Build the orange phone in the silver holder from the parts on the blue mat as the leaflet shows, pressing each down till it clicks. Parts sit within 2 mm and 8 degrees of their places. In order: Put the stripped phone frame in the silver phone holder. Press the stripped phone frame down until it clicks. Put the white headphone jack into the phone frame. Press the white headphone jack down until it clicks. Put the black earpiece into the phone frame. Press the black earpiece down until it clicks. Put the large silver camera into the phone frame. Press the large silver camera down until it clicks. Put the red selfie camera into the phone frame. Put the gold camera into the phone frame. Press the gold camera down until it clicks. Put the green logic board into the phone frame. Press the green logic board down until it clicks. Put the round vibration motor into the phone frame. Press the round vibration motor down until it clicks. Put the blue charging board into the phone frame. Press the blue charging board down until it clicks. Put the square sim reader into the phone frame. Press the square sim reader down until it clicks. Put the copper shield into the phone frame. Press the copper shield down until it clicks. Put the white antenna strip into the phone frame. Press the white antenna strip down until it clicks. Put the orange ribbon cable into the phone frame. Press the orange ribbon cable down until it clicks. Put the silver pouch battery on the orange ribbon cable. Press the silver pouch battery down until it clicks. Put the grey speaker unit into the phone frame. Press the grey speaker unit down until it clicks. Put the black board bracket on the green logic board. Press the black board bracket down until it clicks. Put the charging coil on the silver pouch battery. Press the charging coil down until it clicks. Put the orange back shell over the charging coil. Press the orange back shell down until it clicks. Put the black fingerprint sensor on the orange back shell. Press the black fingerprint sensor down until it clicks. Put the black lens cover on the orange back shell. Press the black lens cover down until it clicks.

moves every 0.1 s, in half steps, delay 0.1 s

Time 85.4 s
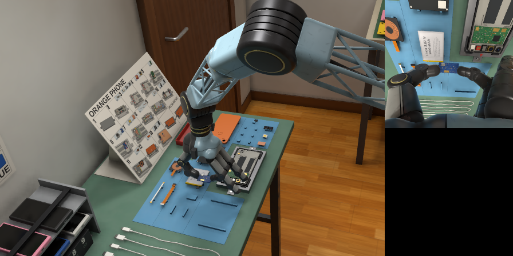C536 R484745521496600494592501461036t500469658i530619662m500528660r470614666e528598451

R595496579e525480559
R595498579e523488560
R595502579500502500500e527490565
R595506576e528494569
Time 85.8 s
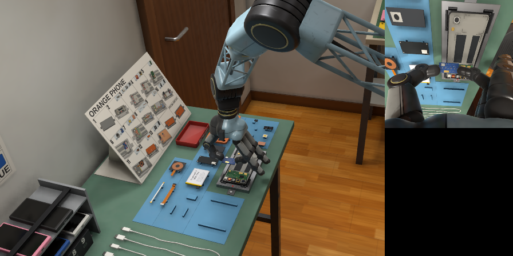C536 R505744538496600494592502461036t500469658i530614666m500528660r470613667e534592464

R582514566e524500562
R560524551e515510552
R536526530e507516534
R515522513501500501500e501512516
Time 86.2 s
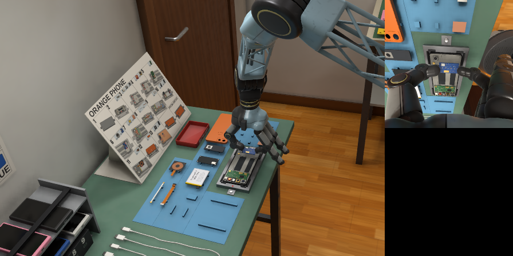C536 R520747550495600494592502461036t500469658i530614666m500528660r470613667e539592478

R506516503
R501510499
hold
hold
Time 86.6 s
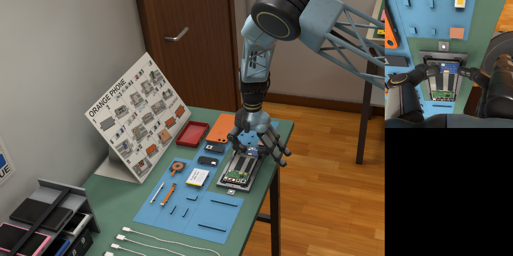C536 R522751552494600494592503461036t500469658i530614666m500528660r470613667e539595481

hold
R497500500
hold
hold
hold
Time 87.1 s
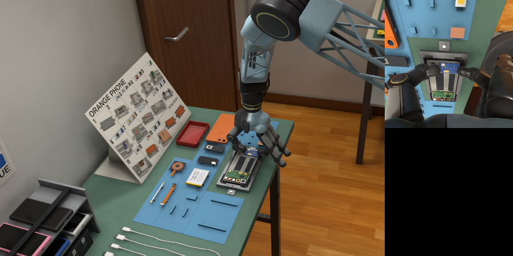C536 R522751552495600495592503461036t500469658i530614666m500528660r470613667e539595481

Rt500501500i500503498m500499500r500503498
R499500499t500501500i500501500m500499500r500501500
Rt500499500m500501500
hold
Rt500498500m500502500r500498501
Rt500498500i500504497m500502500r500505497
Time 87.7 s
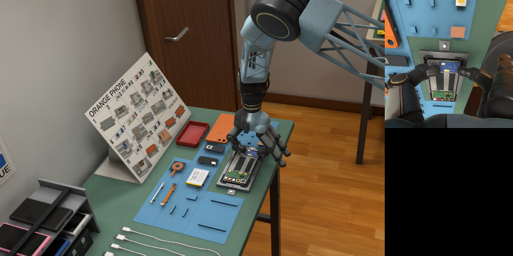C536 R522751552495600495592503461037t500469658i530614666m500529660r470613666e539595481

Ri500507494r500508494
Ri500508493r500510492
R500496500499500499500i500507494r500507494
R500492500497498494500r500504497
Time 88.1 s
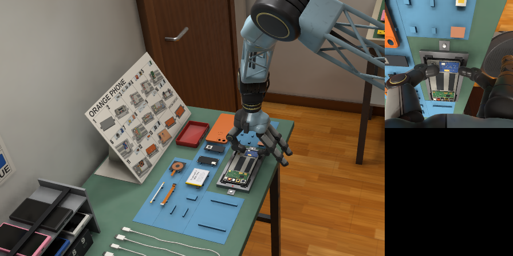C536 R522751552495600495592503461040t500467658i530621660m500530660r470621660e539595481

R507490496498498491500i500503498r500505496
R522494491498500491500r500504496
R533498489496500493500
R539502486496500493500r500501499
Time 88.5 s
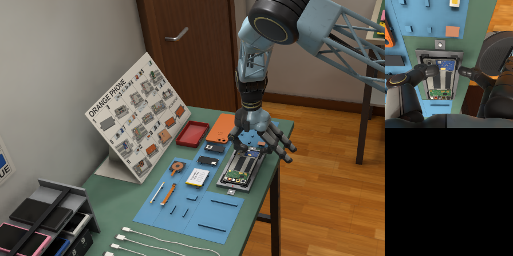C536 R525750550500600493592497461040t500467658i530625657m500531660r470623659e538596478

R529506490497500494500
R513510493
R503512497
Rr500503497
